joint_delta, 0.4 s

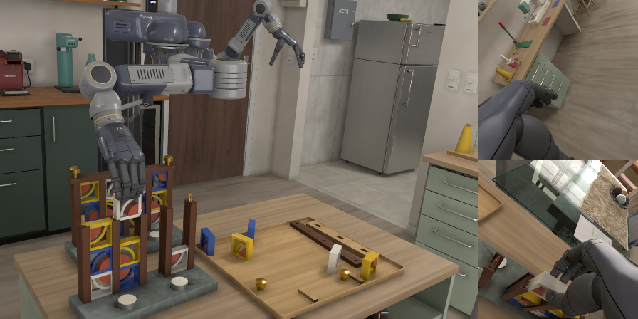R joints 52 91 92 92 -57 -94 -98, 116 -657 246, -2 4 -100, 71 -71 -4, 15, tips 15 34 125, 23 65 125, 4 65 123, -13 79 121, -27 88 108. L joints 70 83 -35 100 75 -110 16, 430 382 444, 0 0 -100, -100 0 0, 96, tips 15 12 123, 21 -106 124, 4 -106 125, -13 -107 122, -28 -104 102. Torso joints 611. Base. Camera 402 -1561 604, -6 96 -28, 99 9 7

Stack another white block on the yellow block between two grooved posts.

R499496503500504503499485t501514496i499494498m500494498r500499500l500500500 Lt500500500 B500500500
